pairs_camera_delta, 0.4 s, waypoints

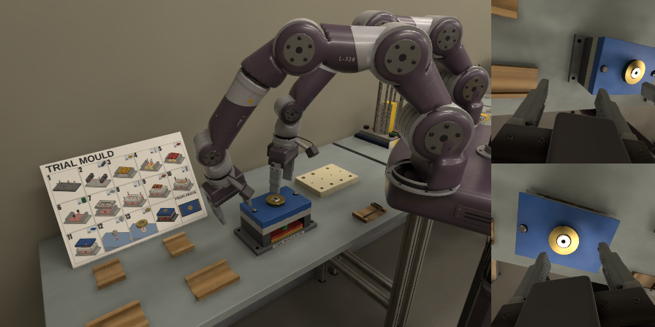R 105 55 953, -3 88 48, 52 -40 76, 74. L -30 121 850, 21 69 69, 80 -53 28, 72. Base. Camera 644, -5 -90 -44

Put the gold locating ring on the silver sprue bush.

R: position x=+134 y=-55 z=+46 rotation rx=-0.1 ry=+0.0 rz=-0.2 | L: position x=+1 y=-1 z=+0 rotation rx=+0.0 ry=-0.1 rz=+0.1 | base forward=+0 left=+0 turn_left=+0.0
